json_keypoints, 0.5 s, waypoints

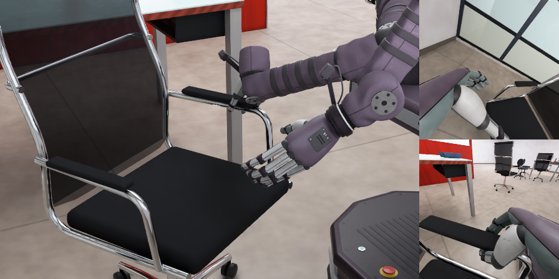R 461 -366 631, 27 -45 -85, -85 -53 1, 16, tips 15 23 139, 21 54 141, 4 53 139, -13 49 136, -27 54 121. L 643 156 762, 27 -81 -52, -86 -45 25, 114, tips 15 24 137, 21 -109 141, 4 -109 141, -13 -110 136, -28 -111 118. Camera 1215 1197 1343, -36 -83 -43, -91 41 -3
{"right": {"points": [429.3, -311.9, 733.7, 476.2, -356.1, 630.9, 446.0, -374.9, 631.4], "thumb": [14.6, 22.9, 138.7], "index": [20.7, 54.2, 140.6], "middle": [4.2, 52.8, 139.4], "ring": [-12.5, 49.0, 136.3], "little": [-27.1, 54.0, 120.9]}, "left": {"points": [611.0, 253.2, 824.7, 585.6, 126.0, 779.1, 700.8, 186.0, 745.3], "thumb": [15.0, 24.4, 137.4], "index": [21.1, -109.3, 140.6], "middle": [4.0, -109.3, 140.5], "ring": [-12.5, -110.0, 135.9], "little": [-28.0, -111.1, 118.1]}}

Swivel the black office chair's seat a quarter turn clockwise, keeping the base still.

{"right": {"points": [425.1, -198.1, 736.6, 445.4, -256.8, 633.3, 424.7, -260.2, 633.3], "thumb": [17.6, 50.7, 130.8], "index": [19.2, 35.7, 132.6], "middle": [4.1, 44.1, 135.2], "ring": [-12.4, 48.4, 136.0], "little": [-27.4, 52.1, 120.1]}, "left": {"points": [610.7, 253.5, 824.6, 585.5, 126.3, 778.9, 700.7, 186.4, 745.2]}}
